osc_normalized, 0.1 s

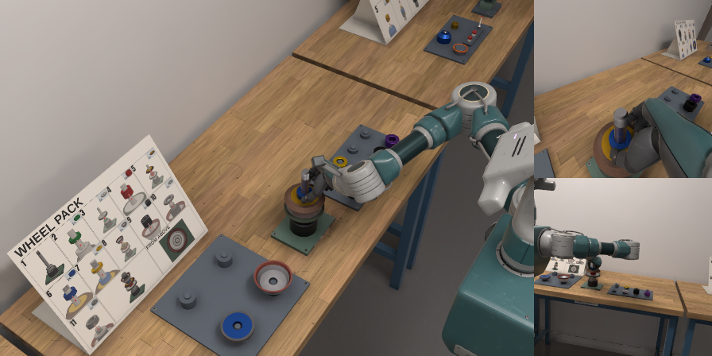R 553 -151 138, 48 29 -83, 52 -85 0, 21, tips 15 22 124, 16 70 126, 6 45 63, -11 42 56, -22 41 51. Base. Camera 32 709 1244, 41 -55 -73, -81 -58 -2

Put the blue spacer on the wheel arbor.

[0.000, 0.000, 0.000, 0.000, 0.000, 0.000, 0.87, 0.003, -0.020, 0.004, -0.004, 0.021, 0.004, 0.000, 0.000, 0.000, 0.000, 0.000, 0.000, 0.000, 0.000, 0.000, 0.000, 0.000, 0.000]
